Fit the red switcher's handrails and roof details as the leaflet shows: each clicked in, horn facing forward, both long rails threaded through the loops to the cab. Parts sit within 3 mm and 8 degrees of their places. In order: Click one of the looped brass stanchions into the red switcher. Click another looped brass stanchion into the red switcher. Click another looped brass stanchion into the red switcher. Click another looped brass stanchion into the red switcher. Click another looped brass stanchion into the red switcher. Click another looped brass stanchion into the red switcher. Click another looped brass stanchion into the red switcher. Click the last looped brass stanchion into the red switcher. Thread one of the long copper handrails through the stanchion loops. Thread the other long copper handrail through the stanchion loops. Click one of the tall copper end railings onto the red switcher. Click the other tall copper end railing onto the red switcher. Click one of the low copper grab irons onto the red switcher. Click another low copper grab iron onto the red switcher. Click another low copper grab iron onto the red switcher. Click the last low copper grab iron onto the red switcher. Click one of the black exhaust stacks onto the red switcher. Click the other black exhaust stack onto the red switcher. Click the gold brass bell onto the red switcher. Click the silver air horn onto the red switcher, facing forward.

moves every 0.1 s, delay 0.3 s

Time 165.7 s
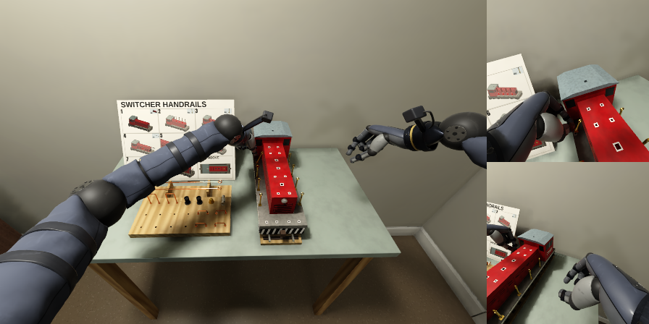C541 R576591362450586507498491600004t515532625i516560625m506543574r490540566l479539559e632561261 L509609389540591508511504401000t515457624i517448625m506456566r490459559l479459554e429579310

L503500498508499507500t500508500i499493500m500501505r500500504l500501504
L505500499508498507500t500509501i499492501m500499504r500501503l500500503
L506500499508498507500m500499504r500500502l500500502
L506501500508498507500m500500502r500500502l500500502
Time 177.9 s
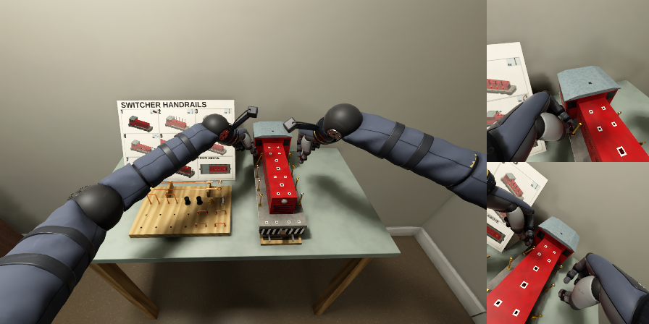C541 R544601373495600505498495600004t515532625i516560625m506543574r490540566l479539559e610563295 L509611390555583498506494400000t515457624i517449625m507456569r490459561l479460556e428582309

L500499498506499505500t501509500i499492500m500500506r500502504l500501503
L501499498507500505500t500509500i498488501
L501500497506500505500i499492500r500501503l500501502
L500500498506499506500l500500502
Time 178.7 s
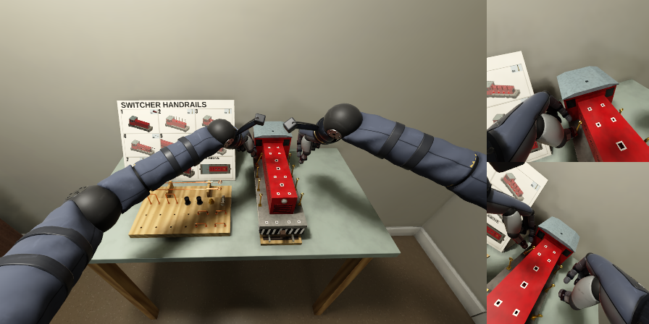C541 R544601373495600505498495600004t515532625i516560625m506543574r490540566l479539559e610563295 L509611389545589511508508401003t515466624i516440626m507456574r490460566l478461559e427582309

L506499499502499504500
L506500500502499505500
L507499500503499504500
L508499500503499504500
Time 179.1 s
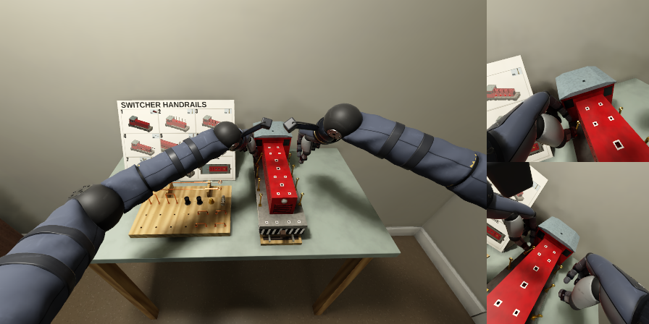C541 R544601373495600505498495600004t515532625i516560625m506543574r490540566l479539559e610563295 L510610389541590514508512401003t515467624i516440626m507456574r490460566l478461560e428580310

L507500500502500504500i499498500
L504500500501500503500
hold
L501500500500500501500
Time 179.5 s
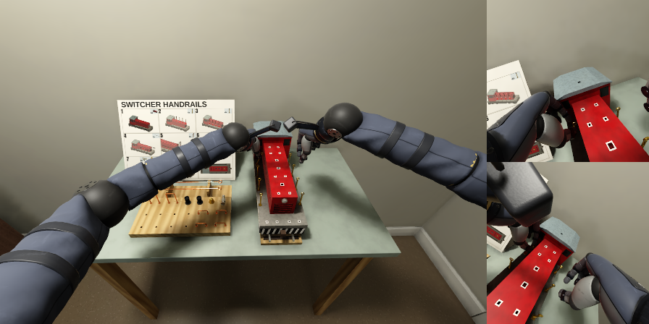C541 R544601373495600505498495600004t515532625i516560625m506543574r490540566l479539559e610563295 L513611389534592519509517402003t515467624i516440626m507456574r490460566l478461560e432579310

hold
L500500500
L500500500500500500500
Li500499499
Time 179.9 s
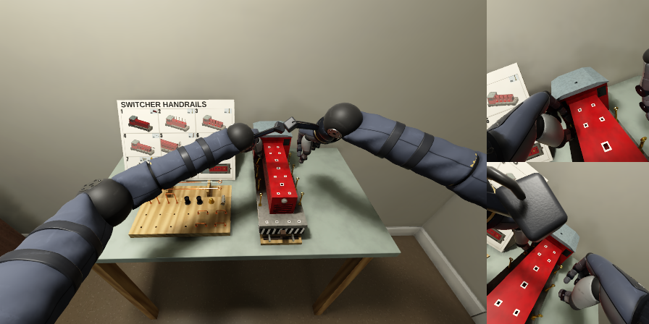C541 R544601373495600505498495600004t515532625i516560625m506543574r490540566l479539559e610563295 L514610389532593519509517402004t515467625i515440626m507456574r490460566l478461560e433579311

Lm499500500
hold
L501500501
Li499497501
Li499496501
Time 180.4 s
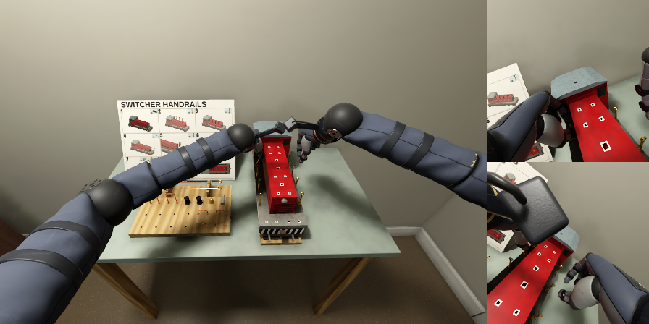C541 R544601373495600505498495600004t515532625i516560625m506543574r490540566l479539559e610563295 L514611389533593520509518402003t515467625i516441624m506456574r490460566l478461560e433579311

Lt500498500
Lt500494500i500502501
Li500503501
Lt500495500i500505500
Lt500495500i501507500m500500501
Lt500496500i501506500
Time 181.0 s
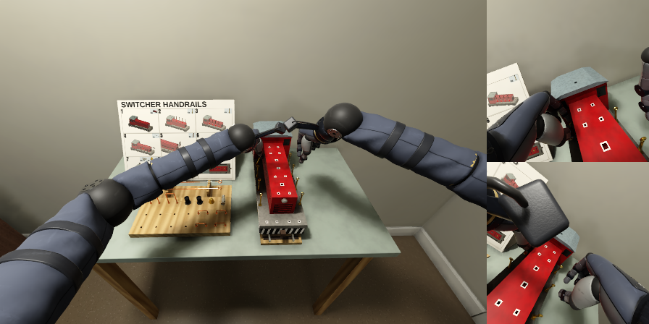C541 R544601373495600505498495600004t515532625i516560625m506543574r490540566l479539559e610563295 L514611389533592520509518402000t515462625i516441626m506457574r490460566l478461560e433579311

Lt500498499i501504499
Lt500493497i501506497m500499499r500500499l501500499
Lt501492497i501505497m500500497r500500497l501500497
Lt501492497m500500497
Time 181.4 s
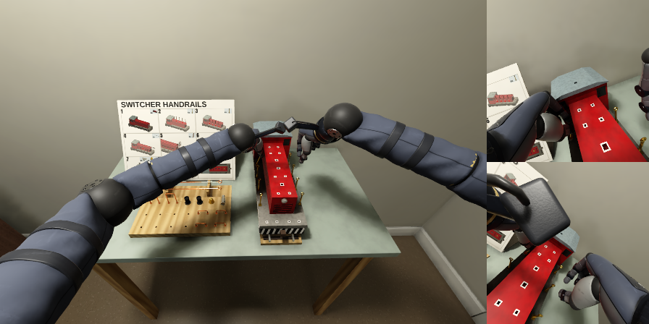C541 R544601373495600505498495600004t515532625i516560625m506543574r490540566l479539559e610563295 L514610389533593519509517402000t515460625i516446626m506457574r490460566l478461560e433579311

Lt501493498i500502498m500500497r500500497l500500497
Lt501495499m500500497r500499498
Lr500499498l500499498
Li501505499m500500498
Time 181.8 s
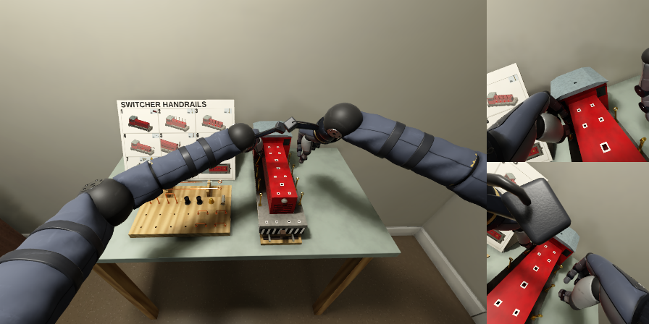C541 R544601373495600505498495600004t515532625i516560625m506543574r490540566l479539559e610563295 L514611389532593519509517402000t515459624i516445625m506457571r490460563l479461557e433579310

R499500500
hold
L498500500499500499500
R501500500 L498499500498500497500
L497500500497501496500
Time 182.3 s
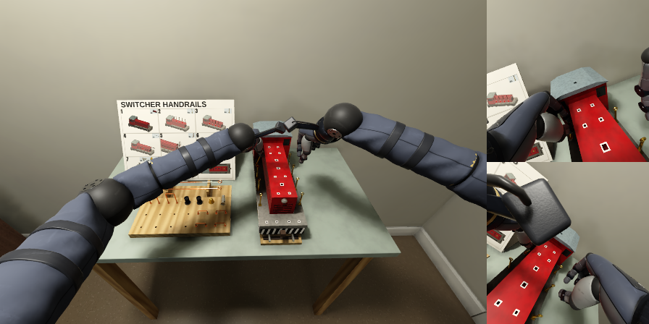C541 R543601373495600505498495600004t515532625i516560625m506543574r490540566l479539559e610563295 L514611389532593519509517402000t515459624i516445626m506457568r490459561l479460555e433579311

L495500500495501494500
L494500500494501493500
L493500501494501492500
L493500501494501492500
